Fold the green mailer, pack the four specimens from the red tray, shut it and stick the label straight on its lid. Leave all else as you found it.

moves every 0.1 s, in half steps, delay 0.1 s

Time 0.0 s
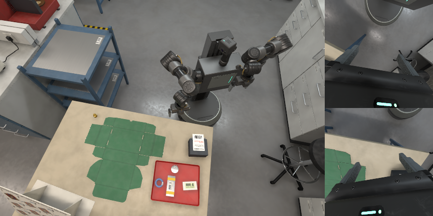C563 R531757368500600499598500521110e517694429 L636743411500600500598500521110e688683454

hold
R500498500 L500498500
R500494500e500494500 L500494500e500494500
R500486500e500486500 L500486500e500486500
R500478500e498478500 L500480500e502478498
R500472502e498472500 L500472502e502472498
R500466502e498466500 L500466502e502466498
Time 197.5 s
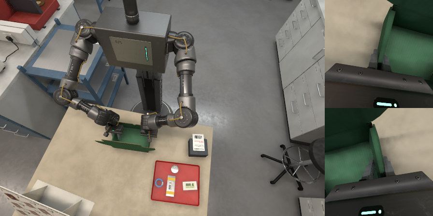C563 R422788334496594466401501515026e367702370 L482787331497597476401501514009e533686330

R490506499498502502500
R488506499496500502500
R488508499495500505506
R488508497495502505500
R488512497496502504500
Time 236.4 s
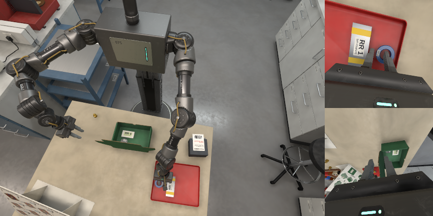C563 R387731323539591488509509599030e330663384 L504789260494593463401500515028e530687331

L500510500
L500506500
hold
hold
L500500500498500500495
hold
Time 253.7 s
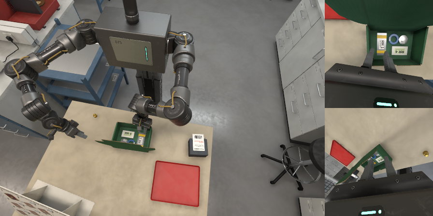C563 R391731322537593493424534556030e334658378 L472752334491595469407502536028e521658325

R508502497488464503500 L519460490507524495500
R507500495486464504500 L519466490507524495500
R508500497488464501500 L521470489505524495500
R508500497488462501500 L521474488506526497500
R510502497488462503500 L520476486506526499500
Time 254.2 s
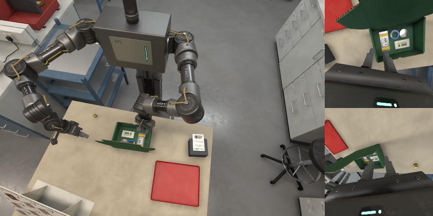C563 R393731321537593495410537525030e336656376 L477743332489597477417504555028e532649325

R510502497486462504500 L520480484504526502500
R512502497488462503500 L520480484504526502500
R510502497488464503500 L520482482504526502500
R509500495488464503500 L516482480504524502500
R507500495486462502500 L516482478504524502500
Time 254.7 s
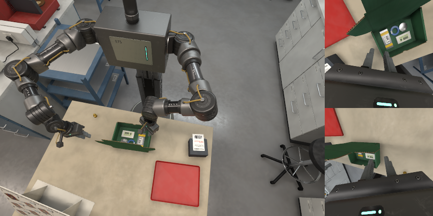C563 R395732320535593497407535491030e339654373 L482738327484597484431501573028e546645326

R507502495488462501500 L515482476504526502500
R508502497488464501500 L517484474504526502500
R510502497488464503500 L517484476506526501500e527484511
R510502497488462501500e513488488 L515486476506526501500
R509504495490462501500 L514490478504524500500
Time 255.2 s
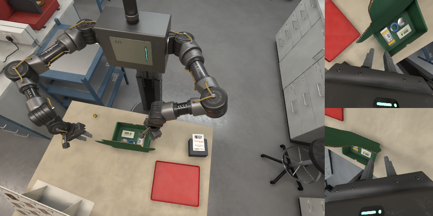C563 R398733319534594499415531458030e342653371 L486734322480598492449496586028e555643328

R509502493488462499500 L511492477504524502500
R510508499490462501500 L512500479504526502500
R508504497490462501500 L509498477502526504500
R508504497490462501500 L507500477502526504500
R508508497488462499500 L507504475503524506500
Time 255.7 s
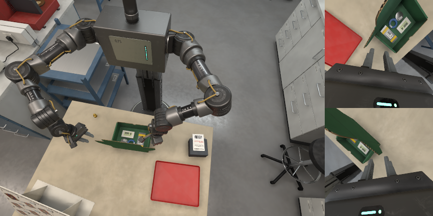C563 R400734318534594502434525429030e345650368 L489733316477597500470493595028e559641329

R510508497488462499500 L505506473501524506500
R510508497490462499500 L505508471501524508500
R509508495490462501500 L505510471501524508500
R509510495490464501500 L505512473501522508500
R511508495488464499500 L503512475501520506500
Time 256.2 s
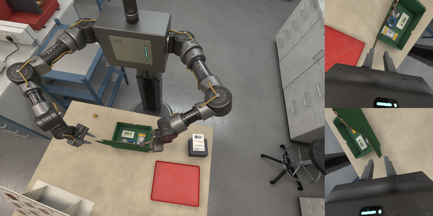C563 R402736317533594504461518410030e349650365 L490735309472596507491490599028e560642330

R510508497490464499500 L501510478500516504500
R508506497490466501500 L500508482500514504500
R504504500494478501500
hold
L500500500
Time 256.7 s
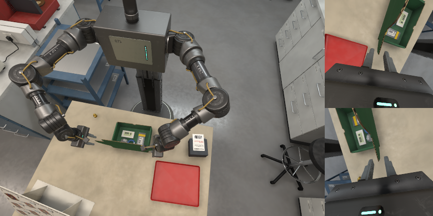C563 R404737316532595505485511402030e353649363 L490737305470595511503490599028e558644329

hold
hold
R500500500
hold
R502498502
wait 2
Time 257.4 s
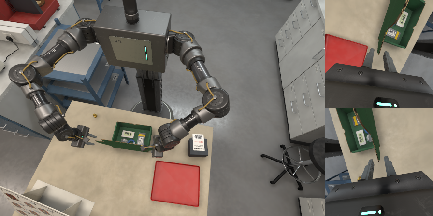C563 R404737316532595505485511402030e353649363 L490737304470595511503490599028e558644329

hold
R504518502 L498518504
R511534505 L495536505
R513538505 L493540507
R510530501 L493530505
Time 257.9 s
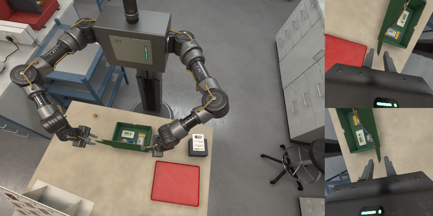C563 R405740317532595506485511402030e353651362 L490740305470595511503490599028e558647329

R506520501 L494518503
R504510504 L496510502
hold
hold
L500500500
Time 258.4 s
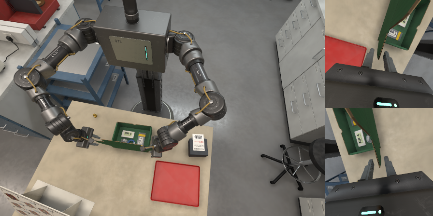C563 R407745317532595506485511402030e354654362 L489745306470595511503490599028e556650328

hold
hold
R500500500500500500497 L500500500500500500497
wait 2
R500500502500500500497 L500500500500500500497
hold
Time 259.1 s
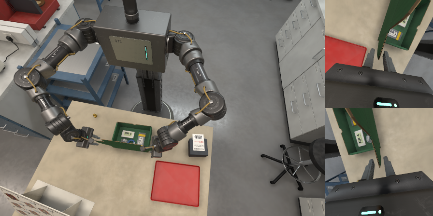C563 R407745317532595505485511402027e354654362 L489745306470595511503490599025e556650328

R500500500500500500497 L500498500500500500497
L500498502
R500500500500500500497 L500498502500500500497
hold
R500500500500500500497 L500500500500500500497
